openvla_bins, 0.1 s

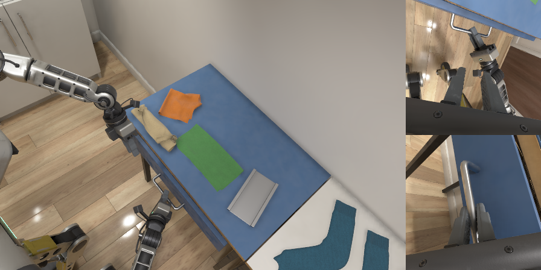R -152 239 1119, 11 -55 83, 47 -70 -53, 12. L -235 52 935, 24 78 58, 66 31 -69, 26. Base. Camera 1789, 11 -52 -85

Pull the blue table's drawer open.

127 129 127 128 128 128 13 128 128 128 128 128 128 59 128 128 128
